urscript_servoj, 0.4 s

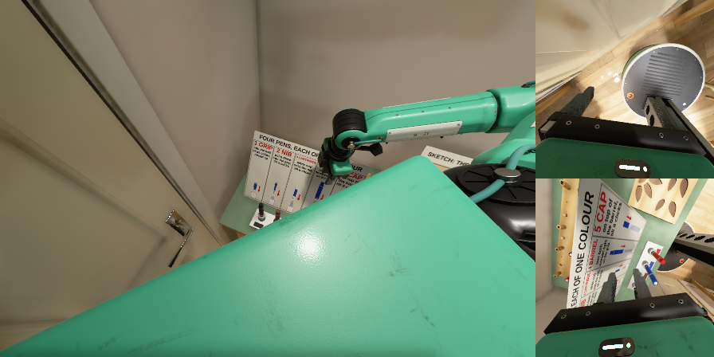R joints 56 80 -88 135 -116 73 -12, 343 -348 1086, 0 1 -100, -94 33 0, 31. L joints -36 24 -19 95 8 -53 25, 130 289 706, 0 0 -100, 0 -100 0, 110. Torso joints 900. Base. Head -26 60. Camera 111 -30 1674, 45 -22 -87, -43 -90 0
servoj([0.9832, 1.3929, -1.5276, 2.3551, -2.0326, 1.2721, -0.2043]) # right
rq_move(183) # right
servoj([-0.6273, 0.4197, -0.3394, 1.6568, 0.1439, -0.9274, 0.4350]) # left
rq_move(0) # left
set_torso([0.900])
set_base([0.000, 0.000, 0.0000])
set_head([-0.4500, 1.0500])

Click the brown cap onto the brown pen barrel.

servoj([1.0218, 1.5528, -1.4512, 2.2114, -1.8372, 1.2330, -0.5166]) # right
